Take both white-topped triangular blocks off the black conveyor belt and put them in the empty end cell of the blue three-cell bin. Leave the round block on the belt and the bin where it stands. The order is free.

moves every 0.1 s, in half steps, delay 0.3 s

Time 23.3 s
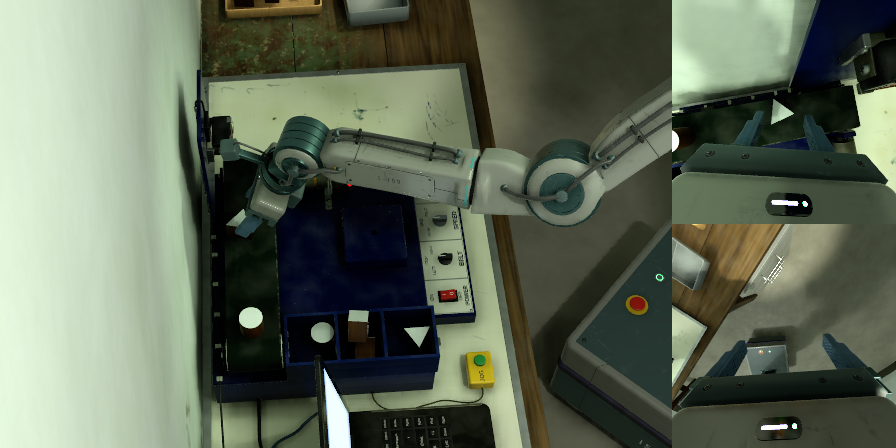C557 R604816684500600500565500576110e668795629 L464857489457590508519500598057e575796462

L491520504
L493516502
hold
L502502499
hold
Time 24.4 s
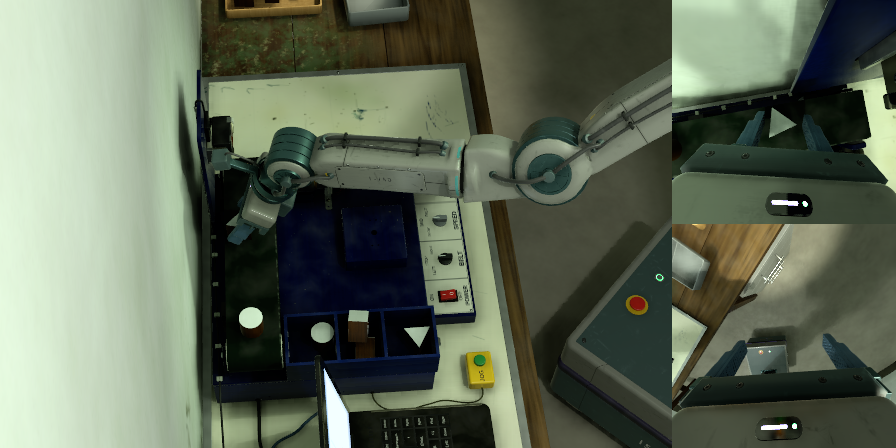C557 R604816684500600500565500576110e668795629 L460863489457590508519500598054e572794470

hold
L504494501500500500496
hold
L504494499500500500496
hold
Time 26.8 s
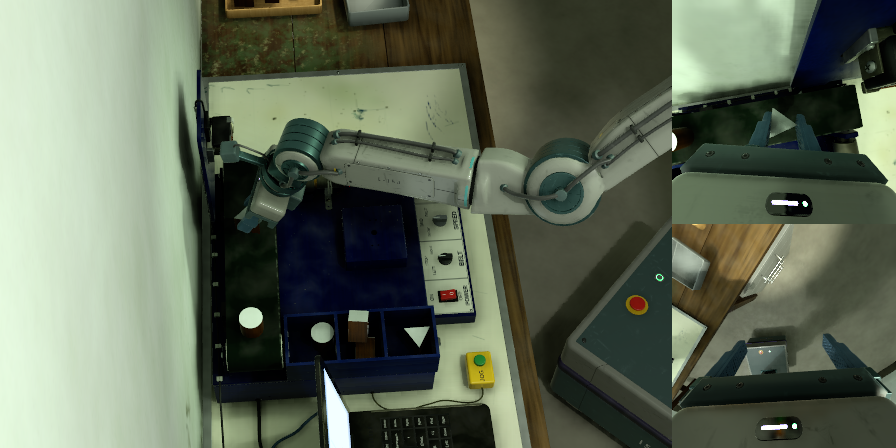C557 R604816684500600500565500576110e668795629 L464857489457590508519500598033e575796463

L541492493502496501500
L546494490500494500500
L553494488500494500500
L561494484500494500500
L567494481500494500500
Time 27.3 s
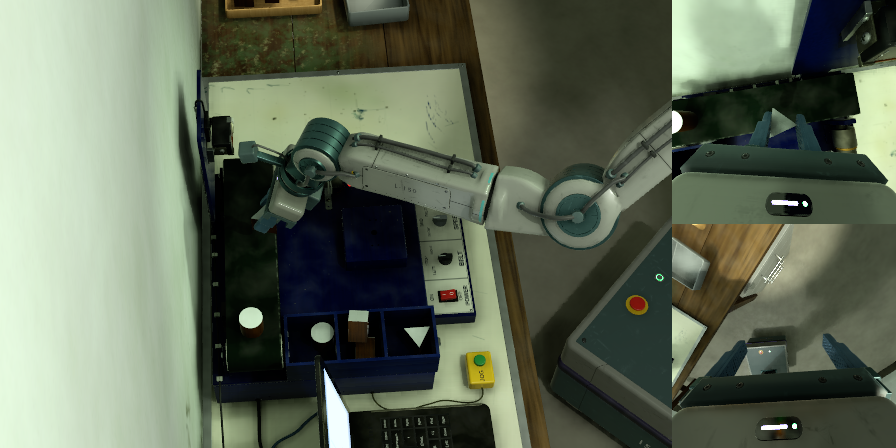C557 R604816684500600500565500576110e668795629 L471856487457590508517500598033e580798454

L573496477500492500500
L576498473500492500500
L579500468500492500500
L583502463500492500500
L585506457500490500500
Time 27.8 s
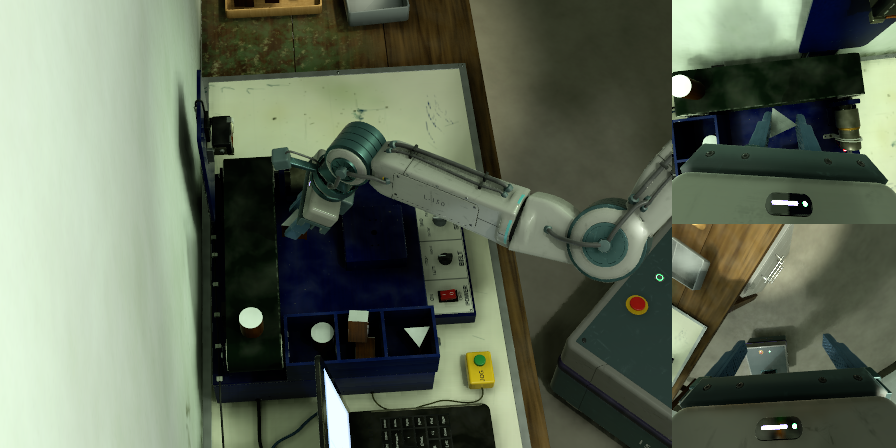C557 R604816684500600500565500576110e668795629 L483855484457590505512500599033e588799442

L586508451501490498500
L585510447501490498500
L582508444501490498500
L578510443500490500500
L571510439500490500500
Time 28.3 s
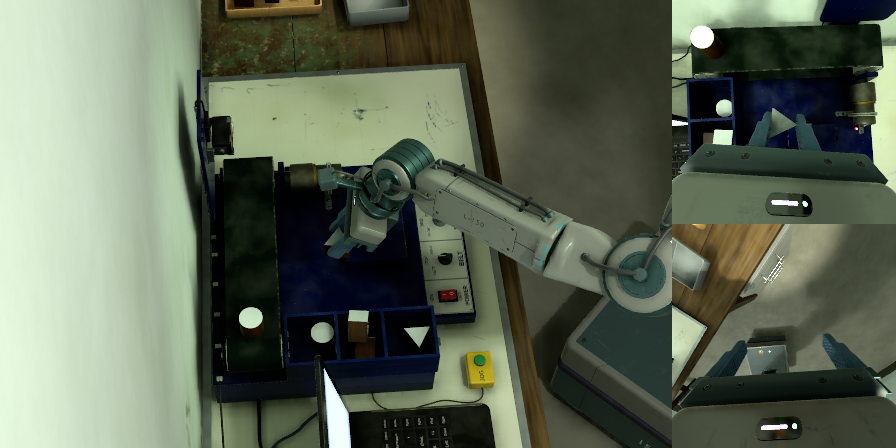C557 R604816684500600500565500576110e668795629 L499857476456590502506500600033e596792425

L565510437500490500500
L557510435500490500500
L551508435500492500500
L542508437501492498500
L534508439501494498500
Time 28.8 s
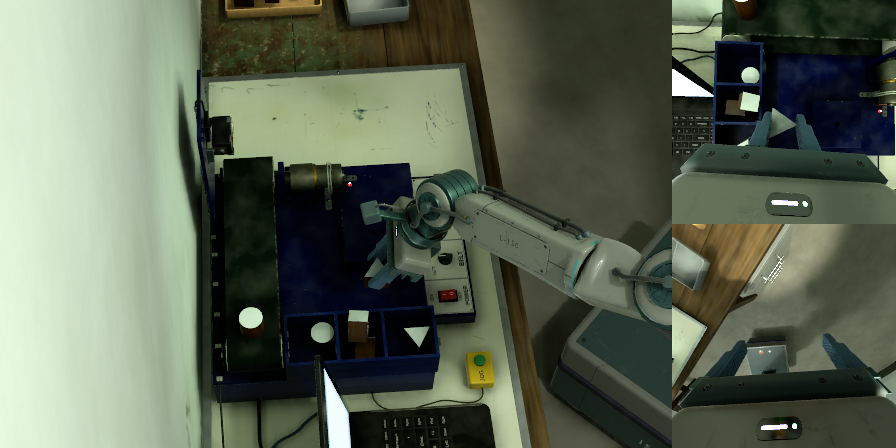C557 R604816684500600500565500576110e668795629 L515860462456590499498500600033e601773407

L526508445501494498500
L520506450500494500500
L514502456500494500500
L510500463
L507498475
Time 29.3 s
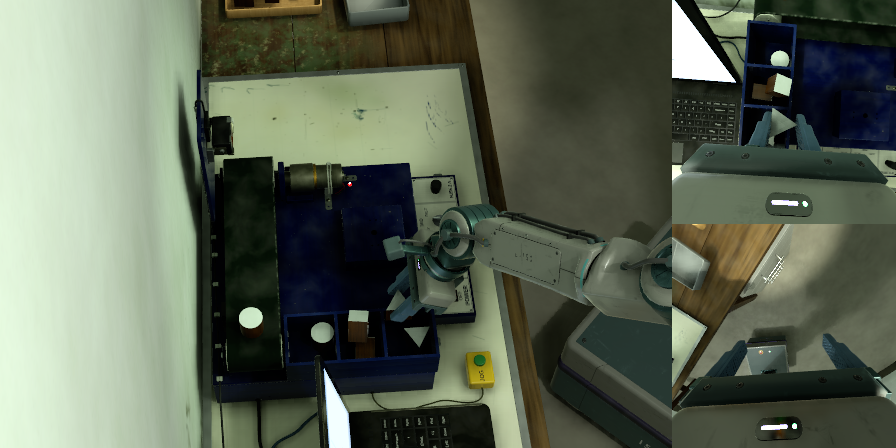C557 R604816684500600500565500576110e668795629 L521862450457590497493500600033e598758402

hold
hold
hold
hold
hold
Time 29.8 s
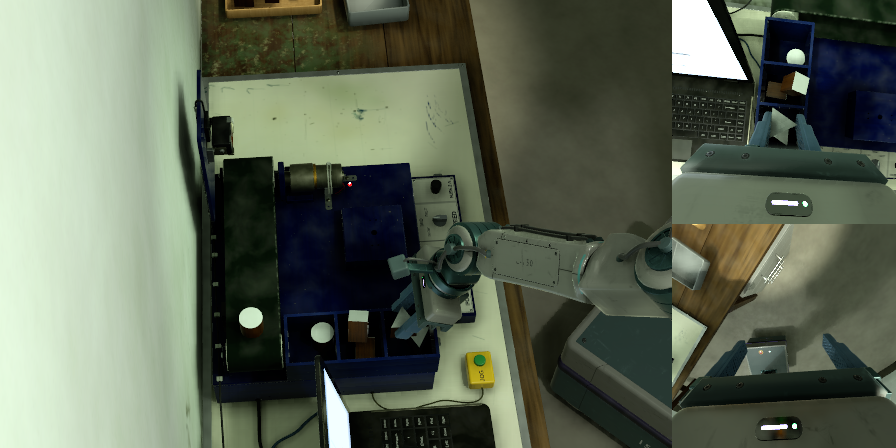C557 R604816684500600500565500576110e668795629 L522863446457590497491500600033e596752402

L502502499
L502506499
L504510499
L504510499
L504512499
L504512499
L504514501
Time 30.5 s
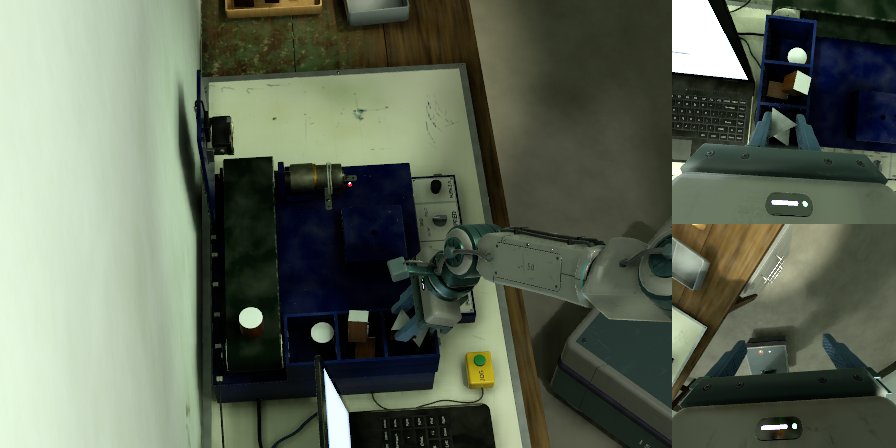C557 R604816684500600500565500576110e668795629 L522864445457590496491500600033e597755402

L504514501
L502512501
L502510501
L504512499
L504512499
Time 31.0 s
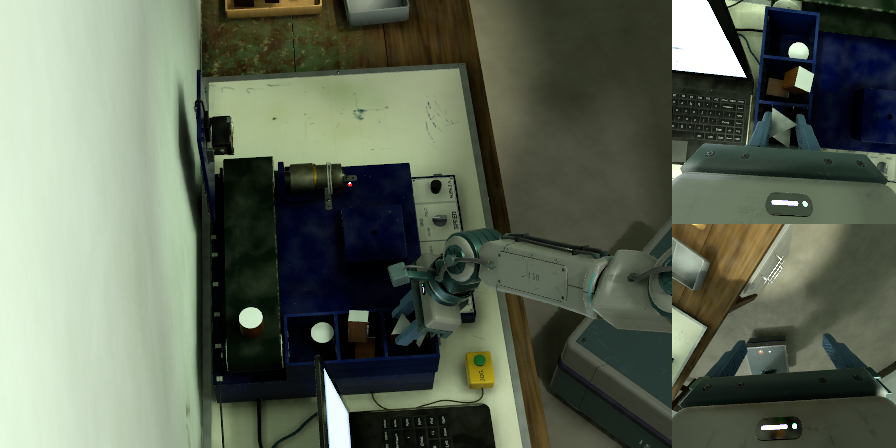C557 R604816684500600500565500576110e668795629 L522868445457590496491500600033e602762402

L504512499
L502512499
L502512501
L502512501
L502512501
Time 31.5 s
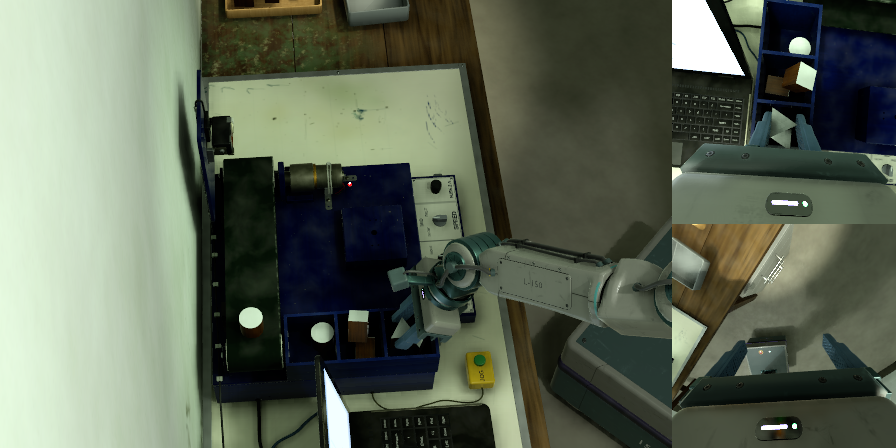C557 R604816684500600500565500576110e668795629 L522871445457590497491500600033e605768402

L502512501
L504512501
L504510501
L504510499
L502510501
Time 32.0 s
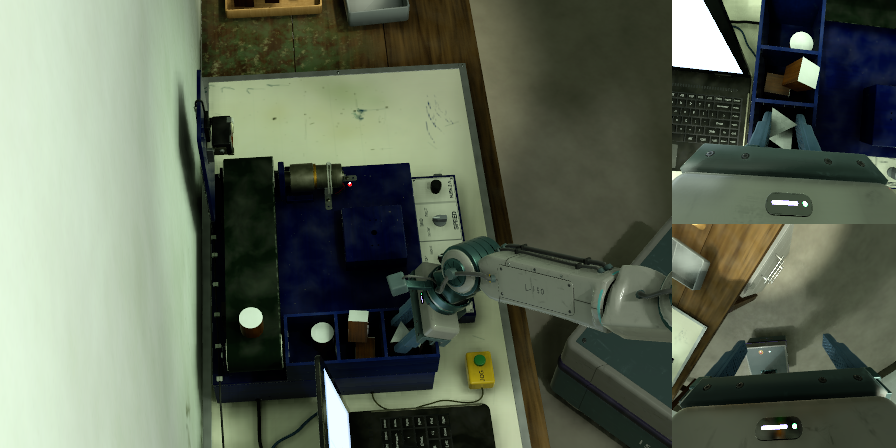C557 R604816684500600500565500576110e668795629 L522874445457590496491500600033e607773404

L502512501
L502512501
L504512499
L504510499
L502496501
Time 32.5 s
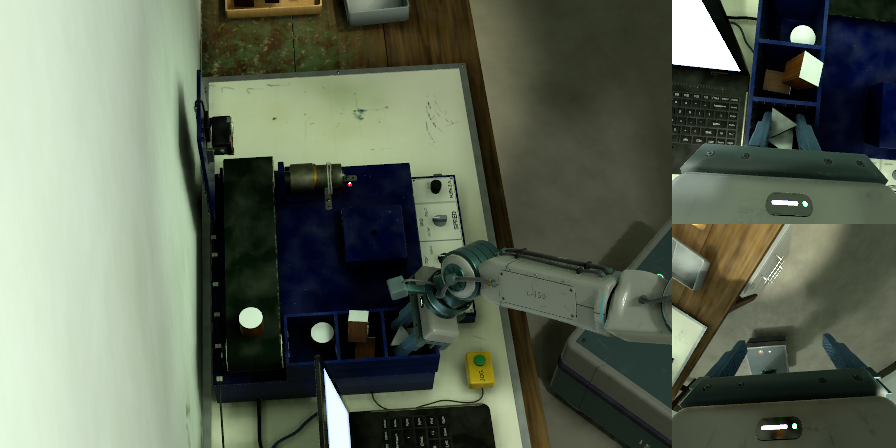C557 R604816684500600500565500576110e668795629 L522877445457590496491500600033e609777405

L502496499
hold
hold
hold
hold
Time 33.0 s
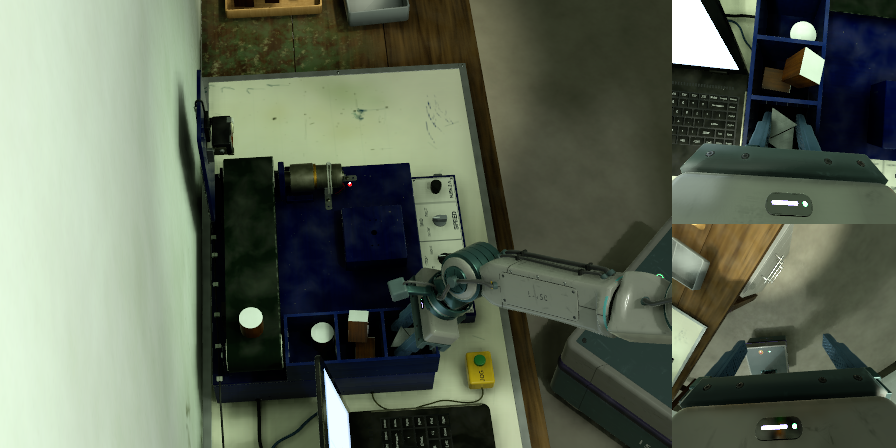C557 R604816684500600500565500576110e668795629 L522878445457590497491500600033e610779406

L504496501500500500514
L502496501500498500505
L502496501
hold
L502496501499500502496
hold
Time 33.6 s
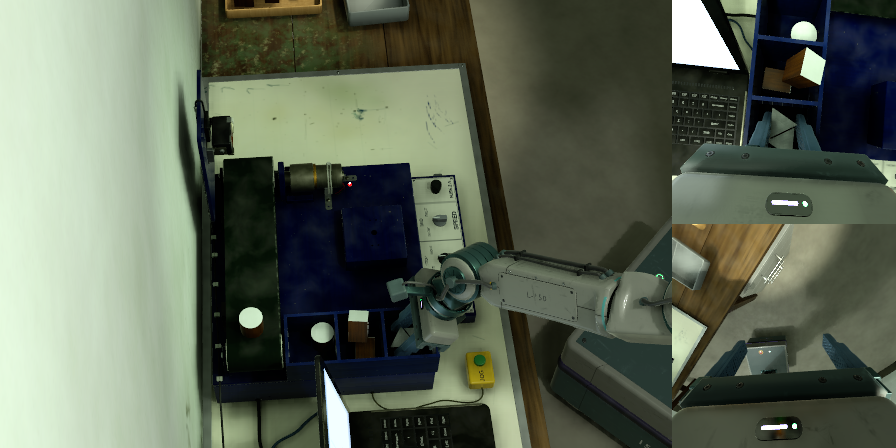C557 R604816684500600500565500576110e668795629 L522878445457590496491500600047e610779406

hold
L504488499
L504476499
L502468499500500500496
L504464501
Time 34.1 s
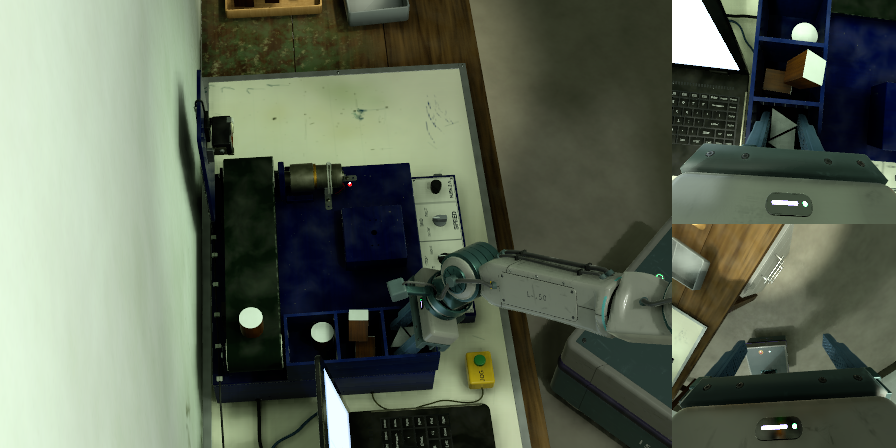C557 R604816684500600500565500576110e668795629 L522878445456590496491500600039e610779406

L502464501
L504466501
L502466501
L504466499
L504464501
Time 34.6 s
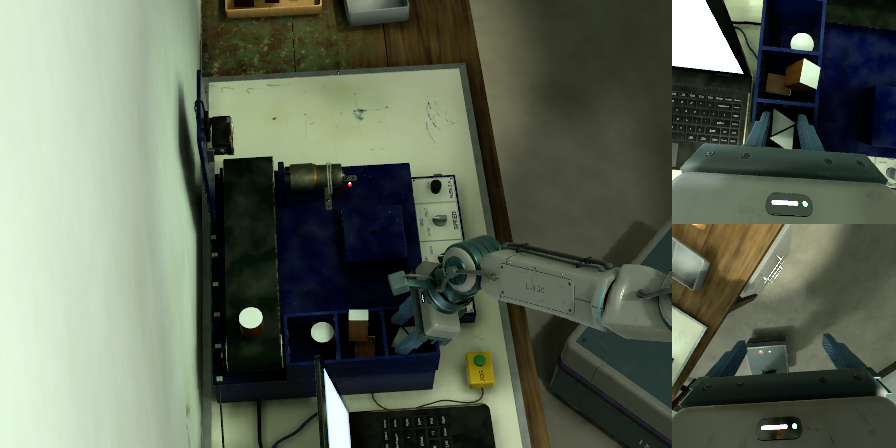C557 R604816684500600500565500576110e668795629 L522872445456590496491500600039e606770403

L504464501500500500503
L503466505
L502466507501502498509
L501466513
L500462523499502496517
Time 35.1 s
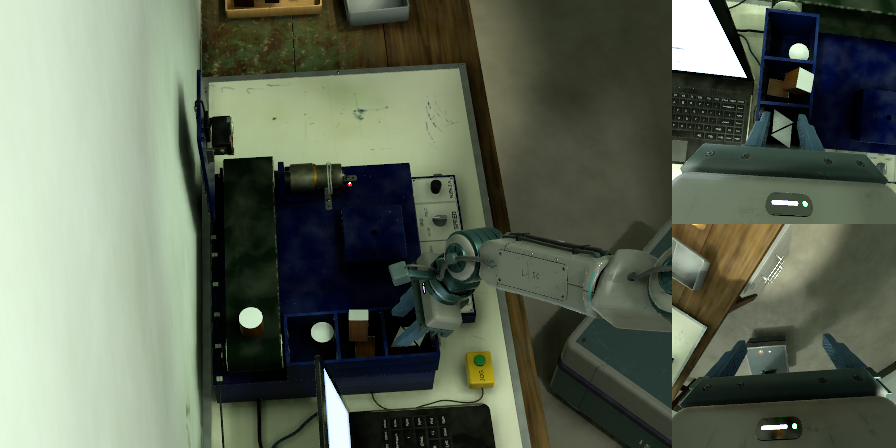C557 R604816684500600500565500576110e668795629 L522866445456590496491500600039e601761402

L499458533499504496500
L497452541499504496509
L495450548500504494500
L493450554500504494509
L492448560502504494500
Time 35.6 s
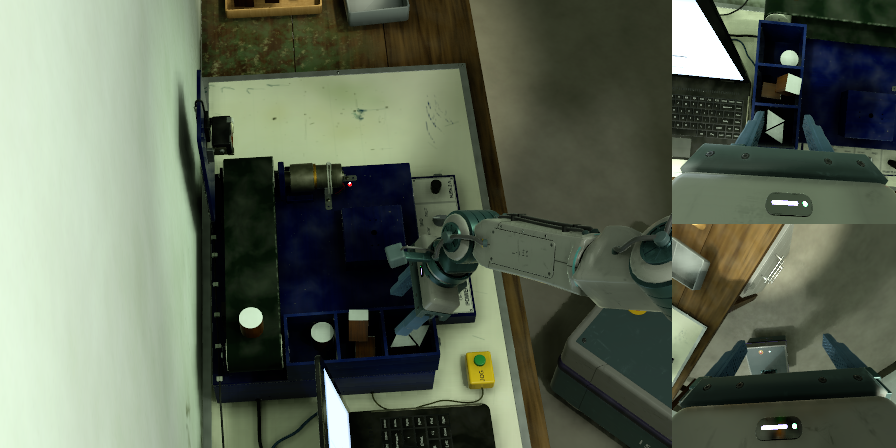C557 R604816684500600500565500576110e668795629 L522860449458591497492500600064e594751403

L493448562502506494510
L492448566502506494500
L492448568500506494509
L492450568500504494500
L494452567500506494508
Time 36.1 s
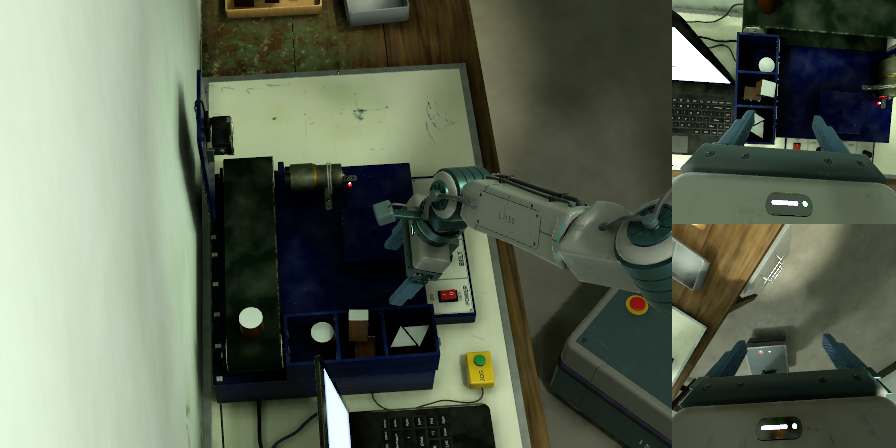C557 R604816684500600500565500576110e668795629 L519850461462593498495500600084e589747405

L495456563502504494500
L496460559502504494506
L493464554501504496500
L493468548501504496503
L493474542
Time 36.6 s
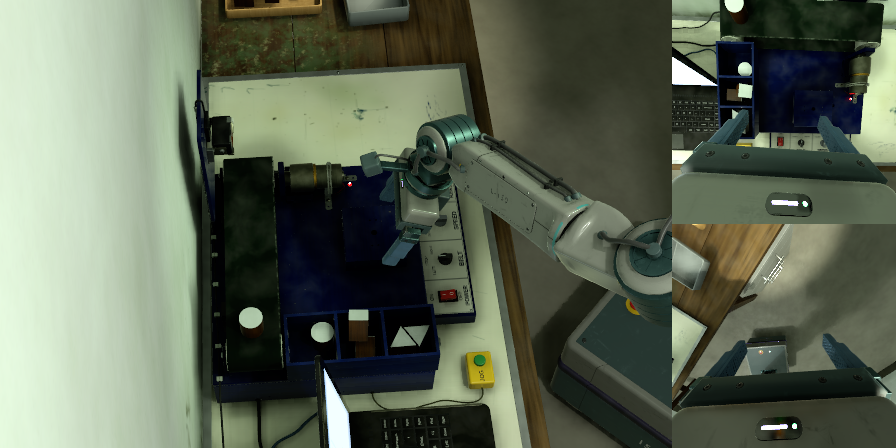C557 R604816684500600500565500576110e668795629 L517841474467594499499500600107e592761408

L495478534501502498500
L498484522
hold
hold
hold
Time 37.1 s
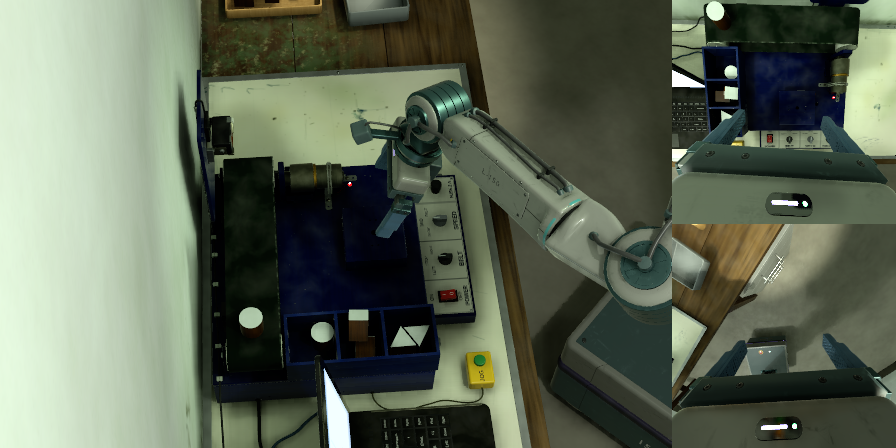C557 R604816684500600500565500576110e668795629 L515836483469595501501500600110e592774414

hold
hold
hold
hold
L504496501
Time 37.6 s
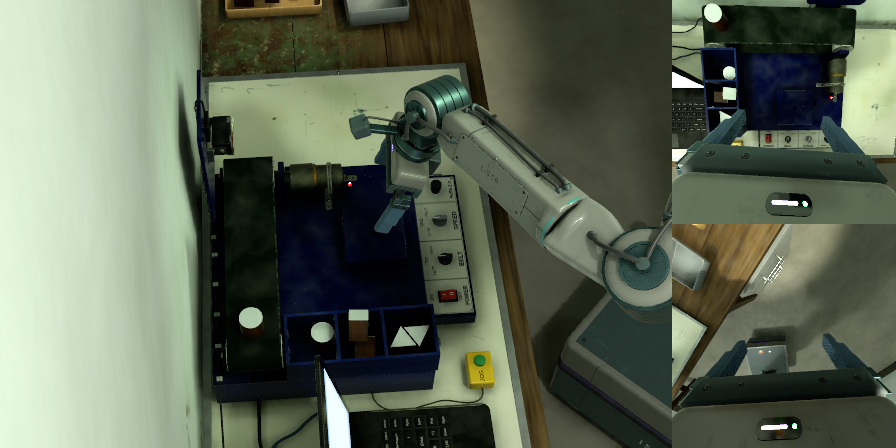C557 R604816684500600500565500576110e668795629 L515836484469595501501500600110e592776415

hold
hold
hold
hold
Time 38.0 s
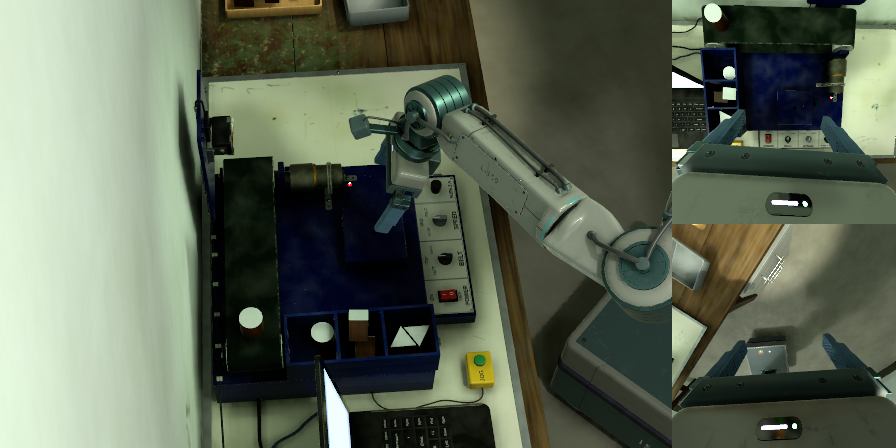C557 R604816684500600500565500576110e668795629 L515836484469595501501500600110e592776415

hold
hold
hold
L502496499
done
